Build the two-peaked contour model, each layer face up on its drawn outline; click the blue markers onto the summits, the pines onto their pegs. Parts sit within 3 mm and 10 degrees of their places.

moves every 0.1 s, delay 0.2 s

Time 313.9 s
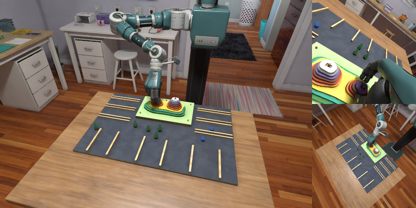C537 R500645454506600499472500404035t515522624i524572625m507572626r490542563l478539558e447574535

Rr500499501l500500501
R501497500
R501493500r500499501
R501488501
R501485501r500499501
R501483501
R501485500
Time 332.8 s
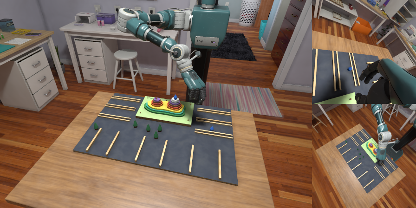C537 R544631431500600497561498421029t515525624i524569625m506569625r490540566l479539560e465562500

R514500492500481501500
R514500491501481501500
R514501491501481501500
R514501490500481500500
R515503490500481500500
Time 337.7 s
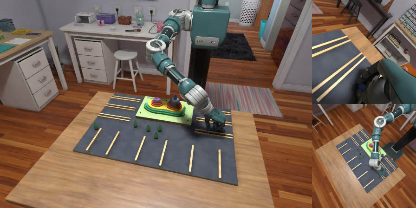C537 R565660414499600500600501505010t515534624i524557626m506559625r490540565l479539559e499592476

Rr500500497
Rr500500497l500500498
R500498501r500501497l500500498
R500496502
R499493502r500501498l500501498
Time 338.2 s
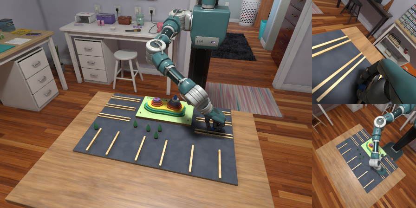C537 R565660414499600500600501505009t515534624i524556625m507559625r490540560l480539554e499592476

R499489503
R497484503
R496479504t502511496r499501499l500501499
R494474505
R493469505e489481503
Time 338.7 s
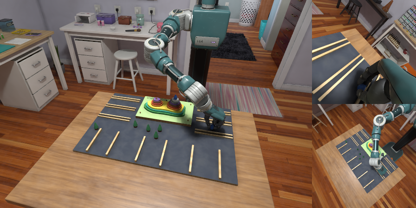C537 R564656415499600500600501505009t515534624i524556625m507559625r490541557l479540552e497590477

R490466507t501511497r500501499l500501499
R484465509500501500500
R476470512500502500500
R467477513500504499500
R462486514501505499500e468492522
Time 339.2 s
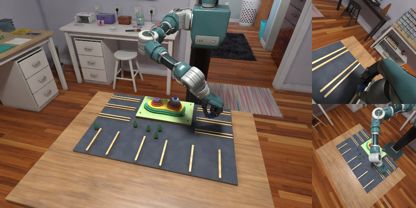C537 R559640418499600500600501505008t516534624i524556625m507559625r490542556l478542551e489581480

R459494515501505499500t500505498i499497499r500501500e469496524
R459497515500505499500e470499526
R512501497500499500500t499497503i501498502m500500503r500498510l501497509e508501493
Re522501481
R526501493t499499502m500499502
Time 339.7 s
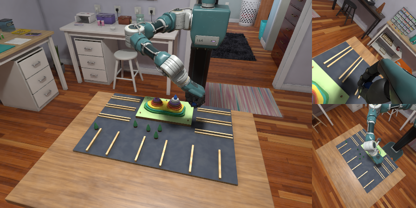C537 R539634425501600500600499497000t516543622i523553624m506553623r490543556l478542551e472578492

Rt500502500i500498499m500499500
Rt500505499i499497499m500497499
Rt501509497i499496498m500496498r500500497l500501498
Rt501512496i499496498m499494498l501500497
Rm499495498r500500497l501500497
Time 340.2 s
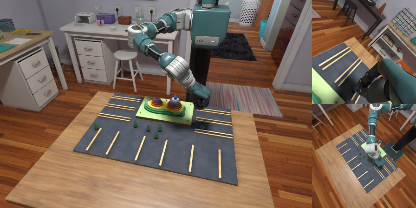C537 R546634423501600500600499499000t515540625i524549625m506552625r490540566l479539559e477578487

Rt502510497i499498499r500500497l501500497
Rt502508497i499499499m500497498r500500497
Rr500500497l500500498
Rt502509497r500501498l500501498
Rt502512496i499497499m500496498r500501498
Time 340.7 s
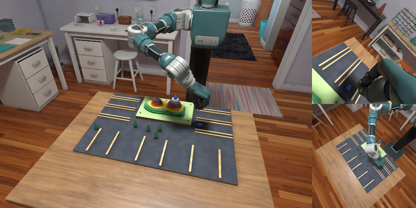C537 R546634422501600500600499499000t514541624i523547625m506550625r490540561l480539556e477578487

Ri500500499m500497498
Rt502505498i501507502m500496498r500500499l500500499
Rt500486503i501524504m498488484r500499500
Rt500470503i498541503m499487466r500500502l501500502
Rt498454500i496546499m499494457r500500504l501498503
Rt501463498i494534497m501505467r500500504l500499505
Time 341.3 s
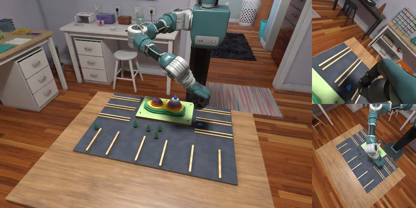C537 R546634422501600500600499499000t515539625i523554627m506547622r490541558l479540553e477578487

Rt501473495i495521495m501506484r500500502
Rt501488497i496512496r500500502l500500503
Rr500500502l500500502
hold
Rt500505501i499497501r500500502
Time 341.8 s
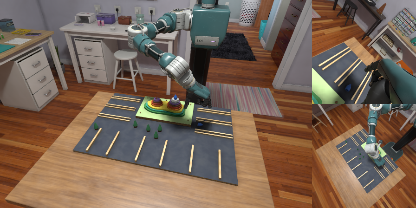C537 R546634422501600500600499499068t515490623i517603625m506543575r490541563l479539558e477578487

Rt500511501i499488501
R502500501499501501500t500513501i500483501
R502502501499503501500t500513500i500486500
R502503501498505500500t500512500i500489500
R502503501497508500500t500513500i500487500
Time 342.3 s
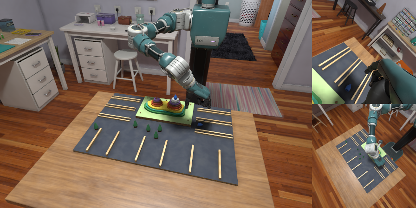C537 R546634422500600500600500499055t515498624i515593625m506543575r490541566l479539559e477577487

R503503502496510500500t500513500i500487500
R503504502495511501500t500511500i500488500
R503505502495512501500t500509500i500490500
R503505502495514501500t500509500i500496500
R503505502495515502500t500507500i500496500
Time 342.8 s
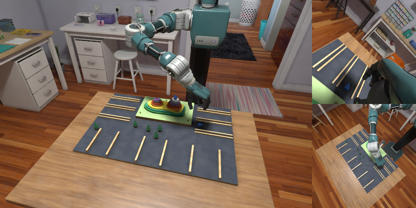C537 R547636423499600494599500485027t515517624i515574625m506543575r490541566l479539559e474577490

R503504502494514502500t500502499i500495499m500501499
R503504501494514502500t500499500i499500500m500501500e498484503
R503504501495514502500t500501500i500499500e500484501
R503504502495515503500t500506499i500497499m500500499r500500499l500500499
R503503502495515503500t500500501i500501500m500500499r499500500
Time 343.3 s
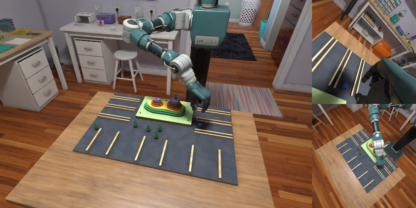C537 R548638423495599487593500463015t515525624i515567625m506543574r490541566l479539559e471572493

R503504502495514503500t500501500i500499500m501500500l500500501
R504504501496514503500t500504499i500496499m500500499r500500499l500501500
R504504502496515503500t500501500i500500501m500500501r500500501l500500501
R504504501496515504500t500499500
R503504501496515504500
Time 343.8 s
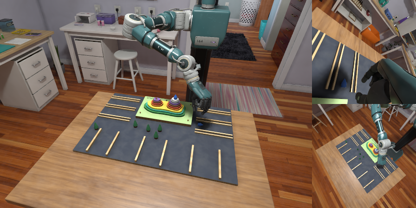C537 R548641423485597481579500439012t515528624i515566625m507544573r490541565l479539559e472567492

R504503501496514504500
R504504501496514505500
R504503500496514505500
R504504500497515505500e516504487
R503504500497515505500e517504487
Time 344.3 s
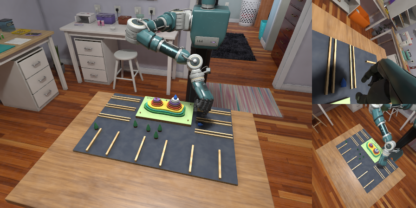C537 R549643423473594479561500421014t515527624i515567626m506544574r490540566l479539560e476572488

R503504501497514505500e519503487
R503506501498514506500
R503503500498514506500
R504504500498514506500
R503504500498514506500
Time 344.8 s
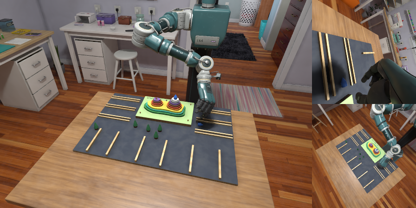C537 R550645423462591483541500409014t515527624i515567626m506544574r490540566l479539560e485574481

R503504500499515506500
R503504500499515506500
R503505500499514506500
R503506500499514506500
R503506500500514505500e526506491
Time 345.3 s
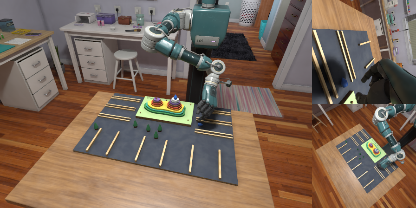C537 R550647423449586493513500401014t515527624i515567626m506544574r490540566l479539560e497577475

R503506499500514505500
R502506499500513505500
R502507500501511505500
R501509500501508504500
R501512500
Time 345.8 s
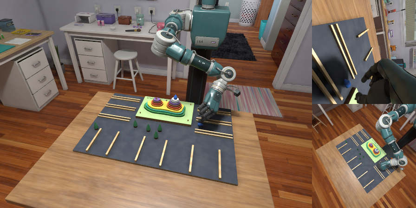C537 R551650423441581507489500401014t515527624i515567626m506544574r490540566l479539560e509581471

R501512501
R501508501
R501504501
hold
hold
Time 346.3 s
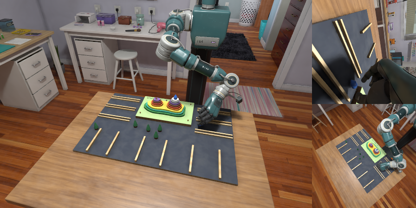C537 R551655423439578512482501402014t515527624i515567626m506544574r490540566l479539560e513585471

hold
R501501500
R501502500
R502504500
R503504500
R503504500
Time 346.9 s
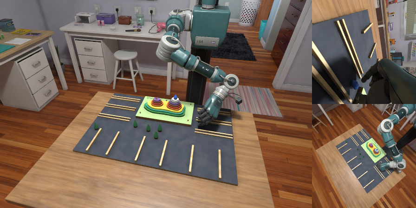C537 R551656423439578512482501402014t515527624i515567626m506544574r490540566l479539560e514586471

R502505501
R501506501
R500506501
R500504501
R501502501
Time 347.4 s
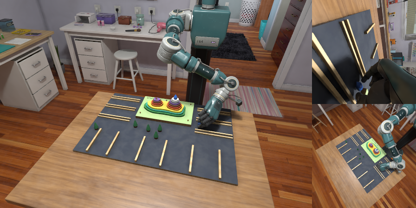C537 R552659423439578512482501402014t515527624i515567626m506544574r490540566l479539560e515588471

R501502500
R501499501
R500498501
hold
hold
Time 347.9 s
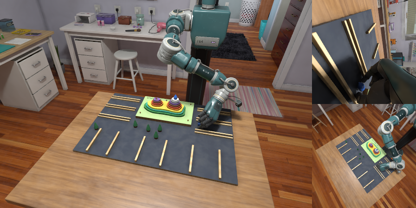C537 R552660423439578512482501402013t515527624i515567626m506544574r490540566l479539560e515589471

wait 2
R501500500
R501501500
R502502500
R501502500
R501502500
Ri500500499
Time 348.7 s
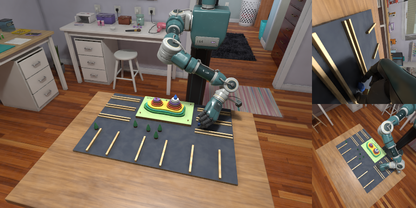C537 R552660423439578512482500402014t515527624i515567626m506544574r490540566l479539560e515589471

R501500501
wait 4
Ri499499501
Rt500502501
Rt500504500i500496500
Rt500505500i501493500
Rt501506500
